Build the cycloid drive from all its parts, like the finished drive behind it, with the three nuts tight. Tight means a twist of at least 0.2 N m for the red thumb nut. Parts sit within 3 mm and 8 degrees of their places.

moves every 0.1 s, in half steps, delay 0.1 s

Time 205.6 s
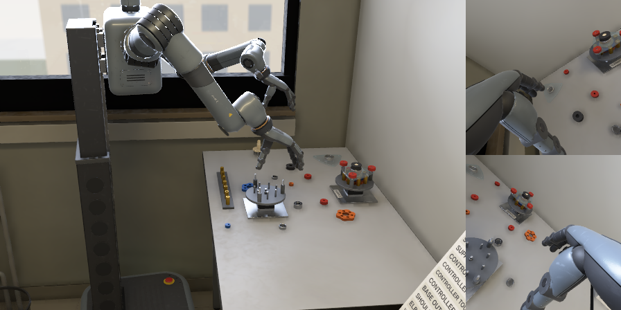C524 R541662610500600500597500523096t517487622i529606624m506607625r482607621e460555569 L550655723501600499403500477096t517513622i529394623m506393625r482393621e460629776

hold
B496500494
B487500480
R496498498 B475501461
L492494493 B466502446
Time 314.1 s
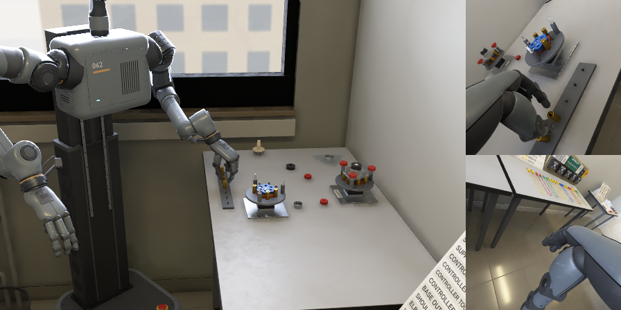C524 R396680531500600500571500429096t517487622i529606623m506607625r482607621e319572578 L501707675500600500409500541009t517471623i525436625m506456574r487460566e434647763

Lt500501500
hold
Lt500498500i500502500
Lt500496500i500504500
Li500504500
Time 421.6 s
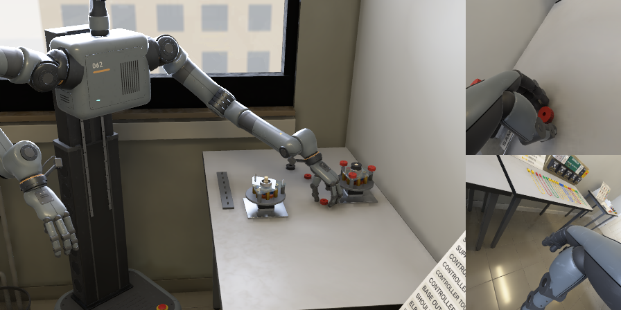C524 R396679531500600500571500429096t517487622i529606623m506607625r482607621e319572578 L587715649500600499417500555035t517479624i526428625m506428625r487460567e496648714

Lt500495500i500505500m500505500
Lt500496500i500505500m500505500
Lt500496500i500505500m500505500
Lt500496500i500505500m500505500
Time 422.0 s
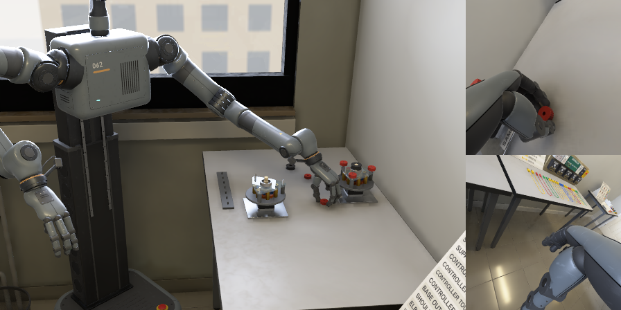C524 R396679531500600500571500429096t517487622i529606623m506607625r482607621e319572578 L587715649500600499417500555023t517474624i525434625m506434625r487460567e496648714

Lt500499500i500501500m500501500
Lt500495499i500502499m500501499r500500498
Li500501499r500500497
Lt501493498i500504499m500504499r500500497
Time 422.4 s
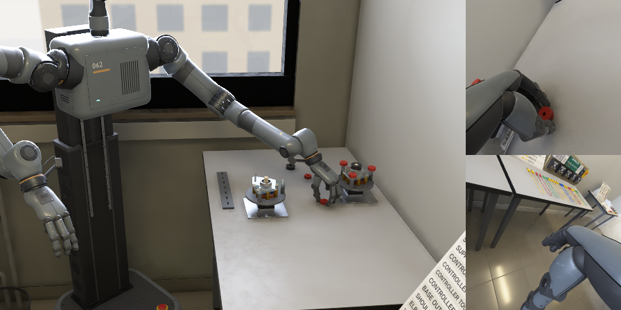C524 R396680531500600500571500429096t517487622i529606623m506607625r482607621e319572578 L587715649500600499417500555022t517474624i525435625m506435625r487460566e496648714

Lr500500497
hold
Lt501494499r500500497
hold
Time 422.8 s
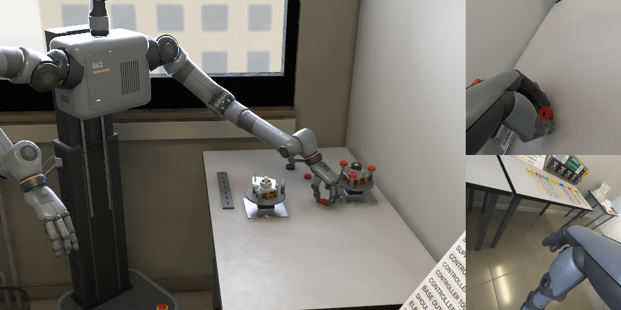C524 R396680531500600500571500429096t517487622i529606623m506607625r482607621e319572578 L587715649500600499417500555021t517473623i525436625m506436625r487460562e496648714

hold
L500494500
L498486501
L498474501
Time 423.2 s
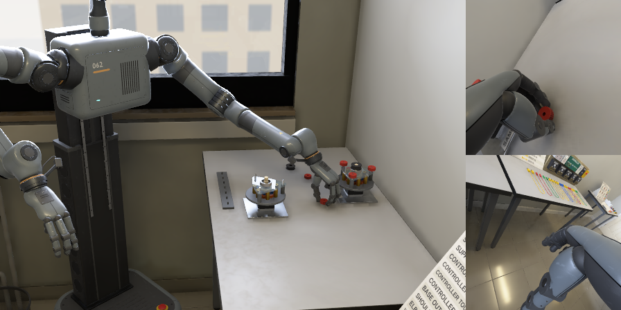C524 R396680531500600500571500429096t517487622i529606623m506607625r482607621e319572578 L587714649500600499417500555021t517474624i525436625m506436625r487460561e496648715

L497462500500498500500
L485444497500490500500
L466432496500480500500
L448430492500472500500
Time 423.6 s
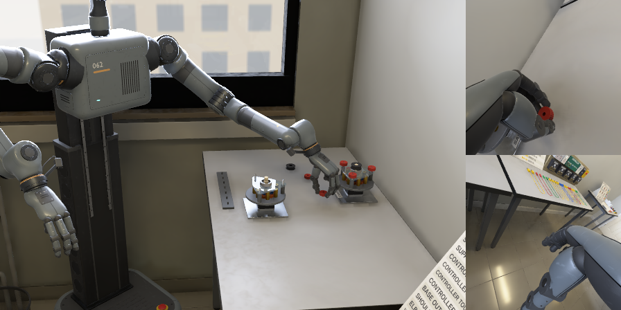C524 R396680531500600500571500429096t517487622i529606623m506607625r482607621e319572578 L584704649500600499414501551021t517474624i525436625m506436625r487460561e495648718

L435436487500466500500e477516523
L428446485501466502500
L428450485501466502500
L425454485501464502500
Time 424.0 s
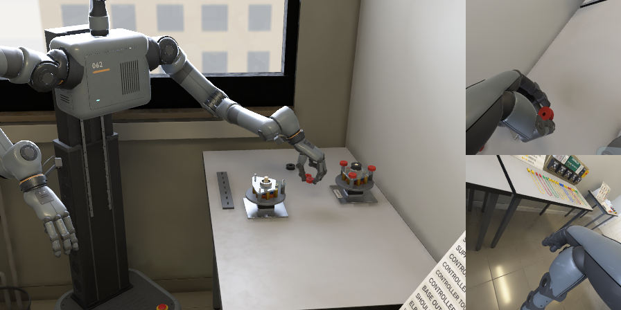C524 R396679531500600500571500429096t517487622i529606623m506607625r482607621e319572578 L571691646501600499404501529021t517474624i525436625m506436625r487460561e490651724

L421456485501464502500
L418470485501470502500
L423488486501476502500
L446508489501484502500
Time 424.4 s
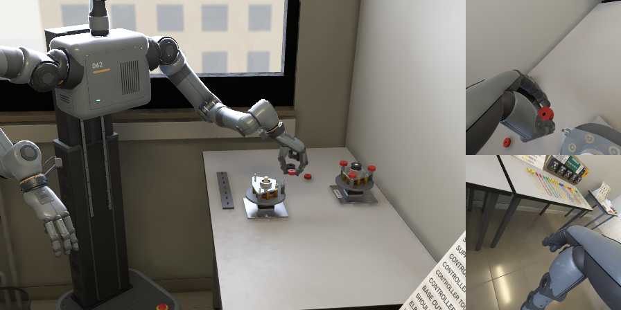C524 R396680531500600500571500429096t517487622i529606623m506607625r482607621e319572578 L554683643501600499400501506021t517474624i525436625m506436625r487460561e485656721

L472520494
L490518497
hold
hold
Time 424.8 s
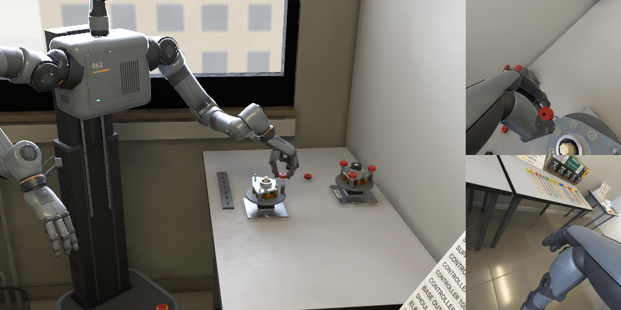C524 R396680531500600500571500429096t517487622i529606623m506607625r482607621e319572578 L549686642500600499400500501021t517474624i525436625m506436625r487460561e481659720

hold
hold
L502500499503500498500
L500502497506500495500
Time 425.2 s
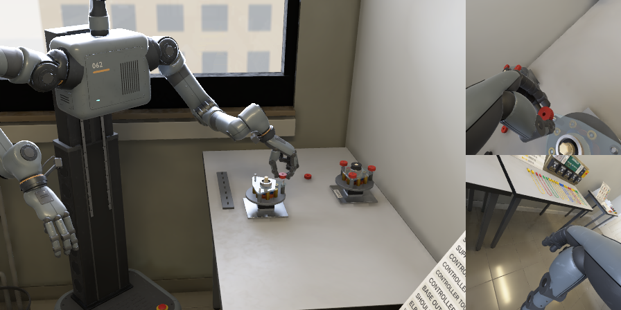C524 R396680531500600500571500429096t517487622i529606623m506607625r482607621e319572578 L549686642500600500400500501021t517474624i525436625m506436625r487460561e481659720

L500506497
L500510500
L500512500
L500512500
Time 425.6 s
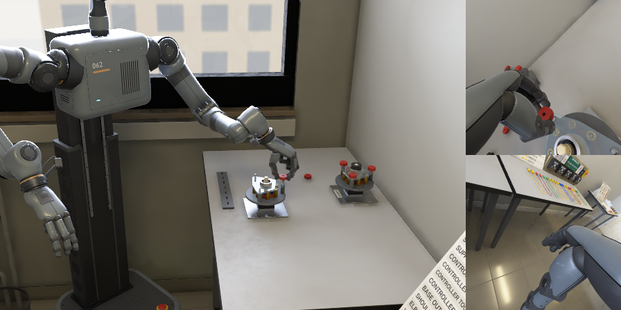C524 R396680531500600500571500429096t517487622i529606623m506607625r482607621e319572578 L549688641502600502400502501021t517474624i525436625m506436625r487460561e481659719

L500512500
L498514501
hold
hold
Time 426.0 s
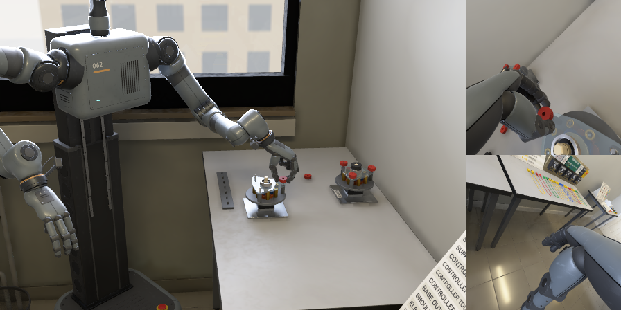C524 R396680531500600500571500429096t517487622i529606623m506607625r482607621e319572578 L549690641502600502400502501021t517473624i525436625m506436625r487460561e481659719

L499500498
hold
L499498498500504500500t501493499m500505498r500499500
L498500501500522500500t501489498i500506499m500507497r500499499e508490527
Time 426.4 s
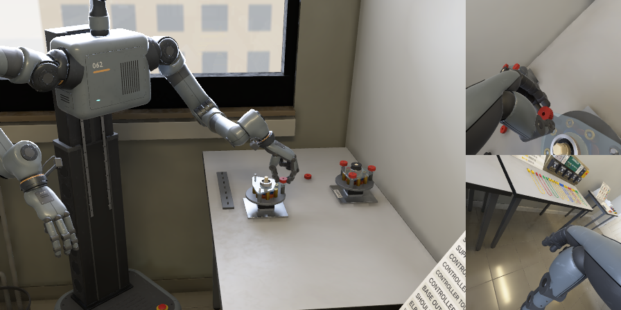C524 R396679531500600500571500429096t517487622i529606623m506607625r482607621e319572578 L549690641502600502400502501021t517473624i525436625m506436625r487460561e481659719

L498500501500546500500t501486496i499508498m500508496r500499498
L498500501498574501500r500499498
L500500503498592501500r500499498
L498500504500600500500t502487497m500508497r500499498
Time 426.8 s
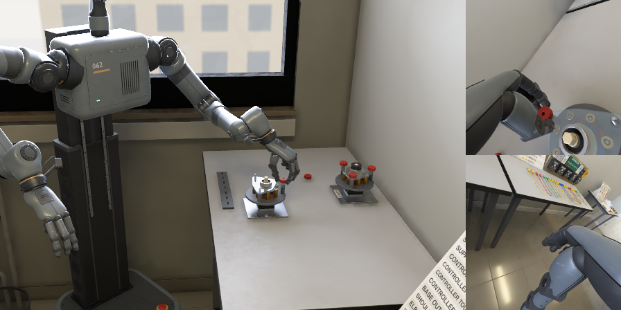C524 R396679531500600500571500429096t517487622i529606623m506607625r482607621e319572578 L549690641503600501409502541019t517472623i525436625m506436625r487458559e483656729

L498500504499602498500
L498500504498600501500
L498500504498596501500
L501500504500596500500
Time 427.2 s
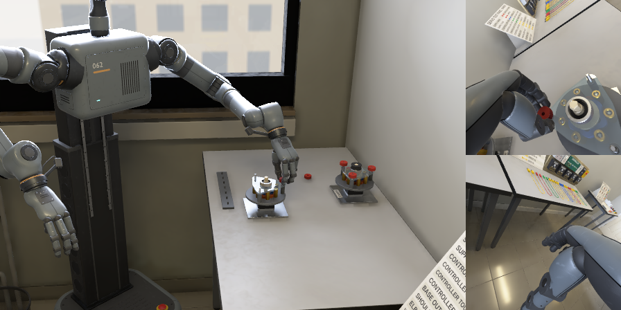C524 R396679531500600500571500429096t517487622i529606623m506607625r482607621e319572578 L549690642504600499461502592019t517472623i525436625m506436625r486457557e491641741

L501500504500596500500
L501500504500598503500
L502498503500600503500
L502498503498602501500
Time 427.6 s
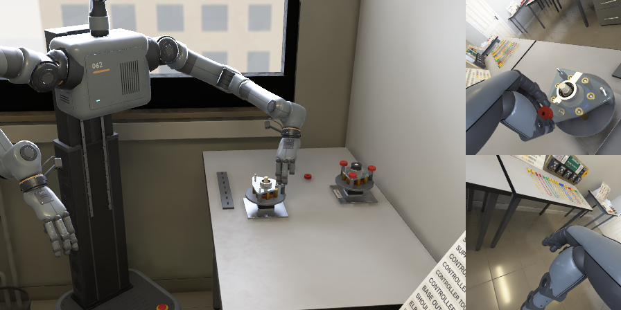C524 R396680531500600500571500429096t517487622i529606623m506607625r482607621e319572578 L549690642502600497531502595019t517472624i525436625m506436625r486457557e501632735

L502498503500602500500
L501500502502602499500
L503500500503602500500
L503498500503588500500
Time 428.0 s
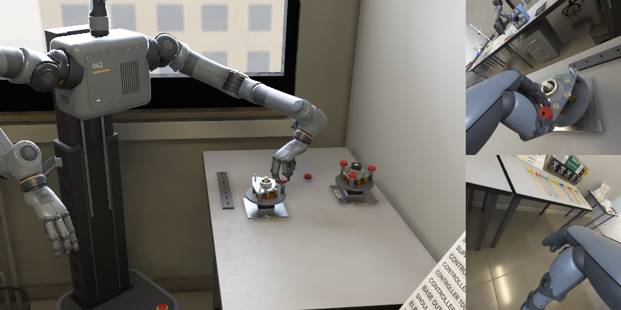C524 R396679531500600500571500429096t517487622i529606623m506607625r482607621e319572578 L549690642500600495588503548019t517472624i525436625m506436625r486457557e508630715

L503498500502570499500t501489497i500507498m500507497
L501498502500542500500t500495499i500503499m500503499
Lt500501500i500499500m500499500
L501498502502490499500t500501500i500499500m500499500
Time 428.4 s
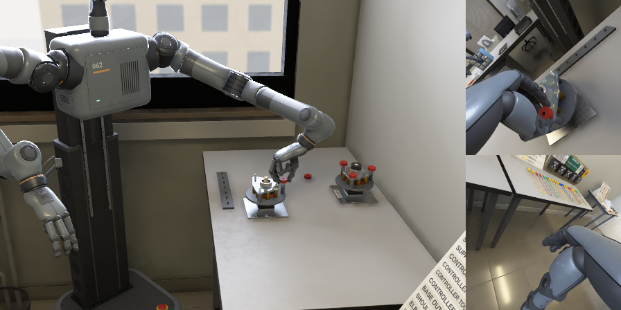C524 R396680531500600500571500429096t517487622i529606623m506607625r482607621e319572578 L549690642497600496600503507020t517472624i525435625m506436625r486457557e510627698

L501498502502470499500t500501500i500498500m500498500
L498500501502442499500t500502500i500498500m500498500
L498500501500416500500t500504500i500496500m500496499
L497500502500400500500t500505500i501494500m500494500r500501504
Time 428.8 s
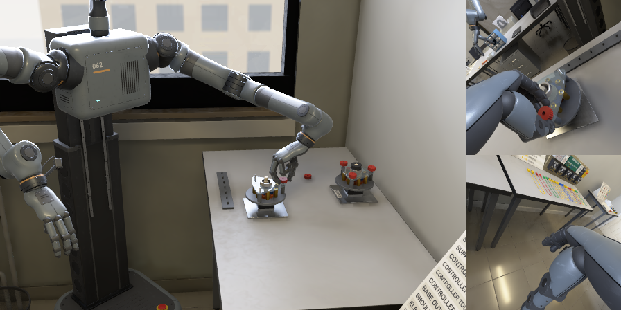C524 R396680531500600500571500429096t517487622i529606623m506607625r482607621e319572578 L549690642499600497593502537025t517474624i525433625m506433625r486457557e510629704

L497498500500396500500i500496500m500496500r500501505e474512614
L497498500498398501500m500498500r500501505
L497500500498398501500r500501505
L498500497500400500500r500501505
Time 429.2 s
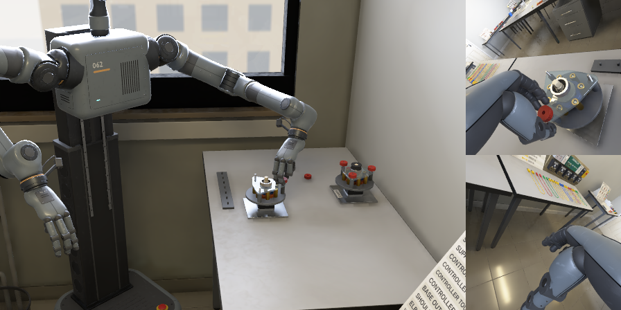C524 R396679531500600500571500429096t517487622i529606623m506607625r482607621e319572577 L549690642501600498543501590034t517478624i526428625m506428625r487459562e505632727

L498500497500404500500
L498500497498406501500
L498500497497406500500e463532531
L499498496497406500500
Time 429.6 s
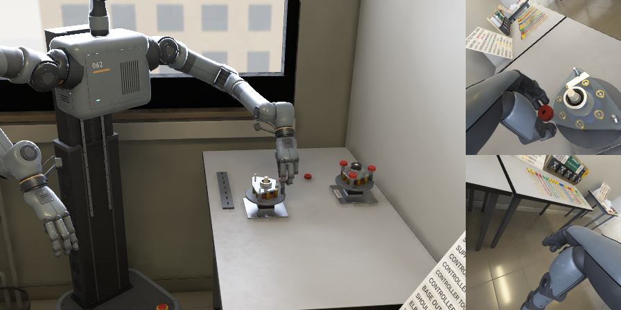C524 R396679531500600500571500429096t517487622i529606623m506607625r482607621e319572578 L549690642501600500473500596034t517479624i526428625m506428625r487460567e498632741

L499500496497402500500
L500500497500398500500t500497500i500502500m500502500
L500500497500396500500t500493499i500505499m500504499r500500499
L500498497500396500500t500498500i500502500m500502500r500501500
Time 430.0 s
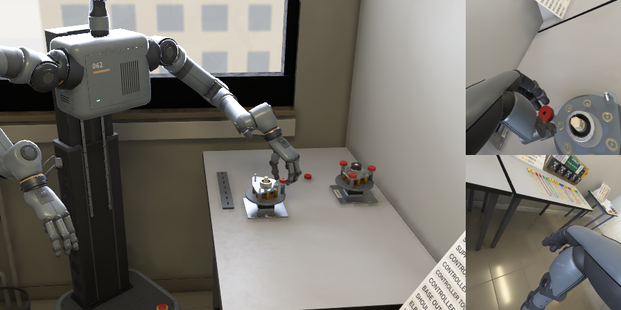C524 R396679531500600500571500429096t517487622i529606623m506607625r482607621e319572578 L549690642500600499416500554032t517477624i526429625m506429625r487460567e489645738

L502500499502398499500t500501500r500500501
L502500499502406499500t500497500i500504500m500504500r500500501
L499500498502426499500i499506500m500505500
L499500498502452499500t500501500i499506500m500505500
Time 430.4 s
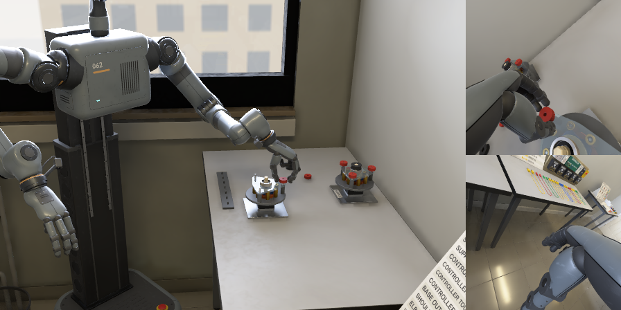C524 R396680531500600500571500429096t517487622i529606623m506607625r482607621e319572578 L549690642500600498401500486026t516475624i525433625m506433625r487460567e484657721

L499500498502476499500t500502500i499506500m500505500
Li500500499m500505500
L498500501501500502500t501497500i500503499m500501499
Lt501492499i500505499m500502499r500500498
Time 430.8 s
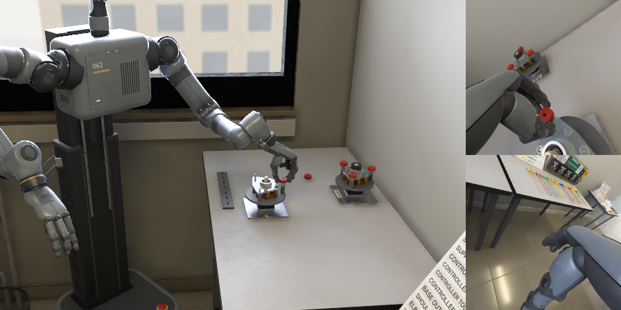C524 R396679531500600500571500429096t517487622i529606623m506607625r482607621e319572578 L550690642500600499404500471023t516476624i525436625m506437625r487460567e484659714

Lt501487497i499508498m500505497r500500497
L500500500500510500500t501487497i499509498m500506498r500500497
L500500500500532500500m500506497r500500497
L500500500498558501500r500500497e509480561
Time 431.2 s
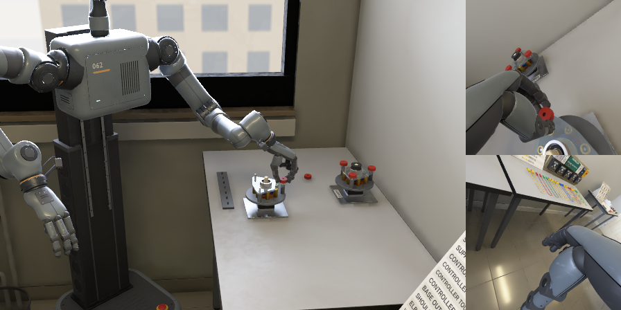C524 R396680531500600500571500429096t517487622i529606623m506607625r482607621e319572578 L549690642500600499403500477019t516473623i525437625m506437624r487460564e484658715

L500500500498580501500m500505498r500500497
L497500500499594498500r500500497
L497500500499600498500
L497500500498602501500r500499497
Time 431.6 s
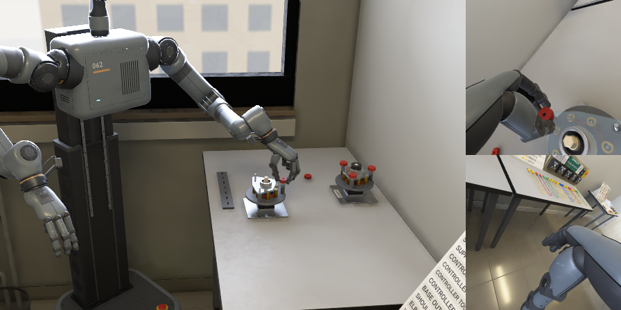C524 R396679531500600500571500429096t517487622i529606623m506607625r482607621e319572578 L549690641500600500407500537019t517473623i525437625m506437624r487460560e486653730

L496500501498602501500
L497500502498600501500
L497500502498598501500i499508497r500499499
L498500504500596500500
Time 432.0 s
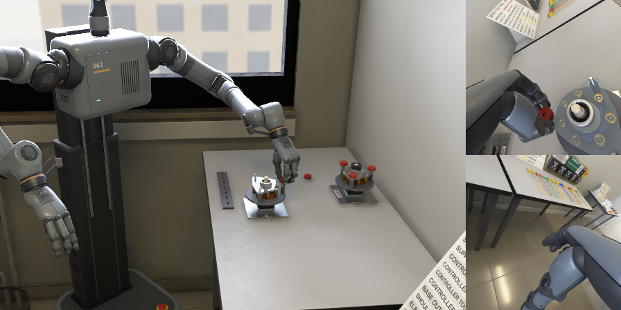C524 R396679531500600500571500429096t517487622i529606623m506607625r482607621e319572578 L549690641500600500456500590019t516473623i525437625m506437624r487459558e493639741

L498500504500598500500
L498500501500600503500
L498500501500602503500
L498500501498602501500
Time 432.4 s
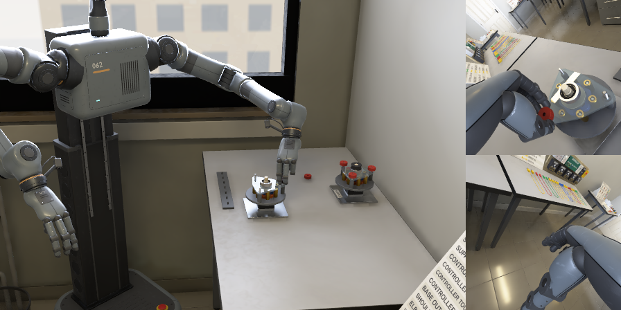C524 R396680531500600500571500429096t517487622i529606623m506607625r482607621e319572578 L549690642500600500527500596019t516473623i525437625m506437624r487458557e502630734

L500500503500602500500
L500498503500602500500
L500500503503600500500
L500498503502594499500
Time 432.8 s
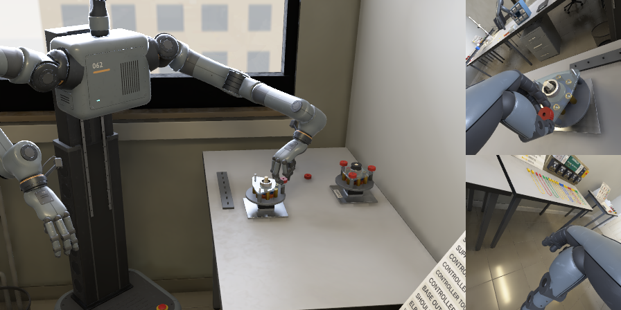C524 R396680531500600500571500429096t517487622i529606623m506607625r482607621e319572578 L549690642500600499586501551019t516473623i525437625m506437624r487458557e509629715

L500498503502580499500
L500498503500556500500t501493499i500505499m500503499
L500498503500528500500t500499500i500501500m500501500
L498498501502502499500t500501500i500499500m500499500
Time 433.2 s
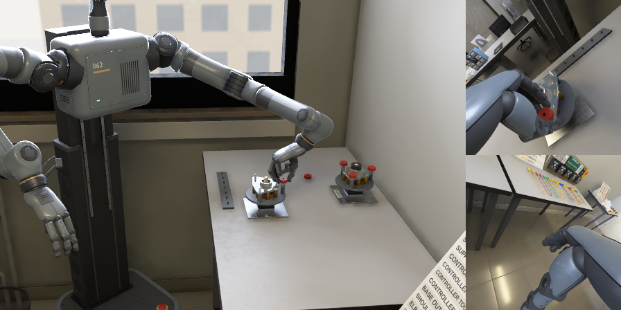C524 R396680531500600500571500429096t517487622i529606623m506607625r482607621e319572578 L549690642500600499600500503020t516474624i525437625m506437624r487458557e511626698

L498500501502480499500t500501500i500498500m500498500
L500500500500456500500t500501500i500498500m500497500
L500500500500426500500t500502500i500497500m500497500
L500500500500404500500t501505500i501493500m500493500r500501503e492516597
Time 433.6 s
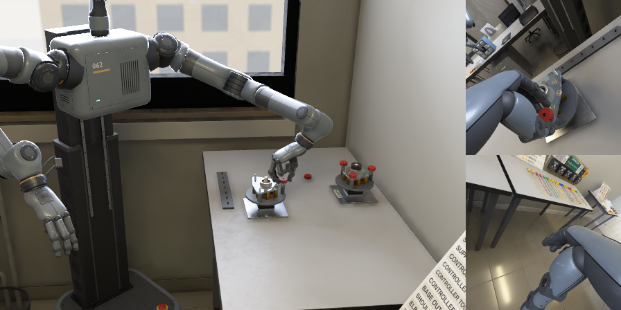C524 R396680531500600500571500429096t517487622i529606623m506607625r482607621e319572578 L549690642500600500597500524025t516476624i525435625m506435625r487458557e510627701

L498500501498396501500t501504500r500501505
L500498500498396501500t500501500r500502506
L500498500497396500500t500499500r500501505
L499498498497396500500r500500504
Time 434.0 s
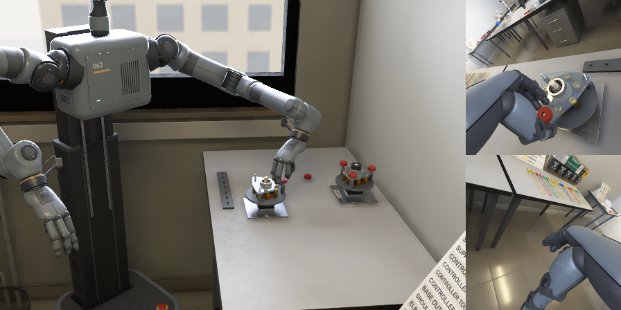C524 R396679531500600500571500429096t517487622i529606623m506607625r482607621e320572578 L549690642500600501554499584035t517479624i526428625m506428625r487460563e507631722

L499500498497398500500r500500503
L500500497497400500500e461514561
L499500498497400500500e453540541
L498498497499400498500
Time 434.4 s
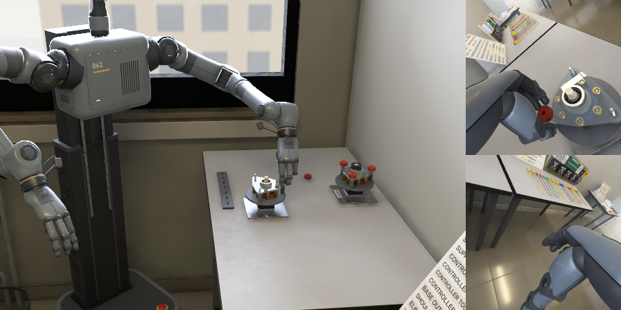C524 R396679531500600500571500429096t517487622i529606623m506607625r482607621e319572578 L549690642499600501482499598034t517479624i526428625m506428625r487460566e499631739

L499498496499398498500
L502498496499396498500t500498500i500502500
L500498497499396498500t500494499i500504499m500502499
L499500498500396497500t500498500i500501500m500502500
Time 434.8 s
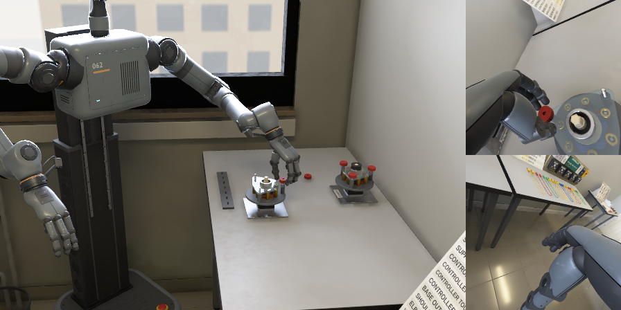C524 R396679531500600500571500429096t517487622i529606623m506607625r482607621e319572578 L549690642498600499420499560032t517478624i526429625m506428625r487460566e490644739

L502500499500394497500
L502498499502400499500t500498500i500503500m500502500
L500498497502418499500t500495500i499506500m500505500
L498500497502442499500
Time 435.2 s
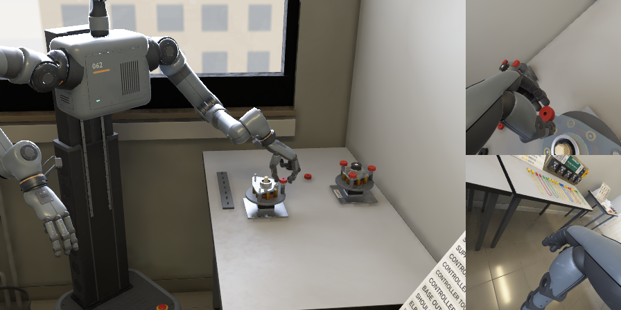C524 R396679531500600500571500429096t517487622i529606623m506607625r482607621e319572578 L549690642499600498401499490027t517475624i525432625m506431624r487460566e484657723

L499500498502470499500t500501500i499505500m500504500
Li500501500m500505500
Lt501495499i500503499m500501499
Lt501489498i500505498m500503498r500500498
